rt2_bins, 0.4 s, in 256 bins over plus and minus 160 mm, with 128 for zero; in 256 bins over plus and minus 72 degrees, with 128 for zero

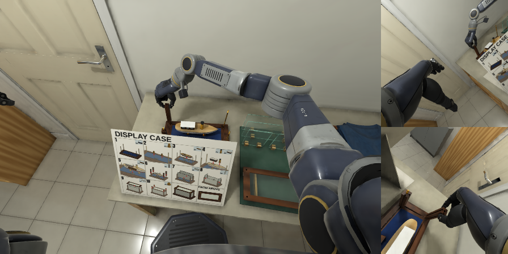R 597 23 976, 1 1 -100, 21 98 1, 6, tips 15 30 124, 16 59 125, 7 44 65, -10 42 58, -22 41 53. L 382 407 1231, 18 -11 -98, -85 49 -21, 96, tips 15 12 123, 21 -106 124, 4 -106 125, -13 -107 122, -28 -104 102. Base. Head -9 56. Camera 104 -9 1538, 54 -8 -84, -15 -99 0

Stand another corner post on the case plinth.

0 128 127 110 128 128 129 255 128 128 128 128 128 128 128 128 128 128 128 128 128 128 128 128 128 128 128 128 128 0 128 128 128 128 128 128 128 128 128 128 128 128 128 128 128 128 128 128 128 128
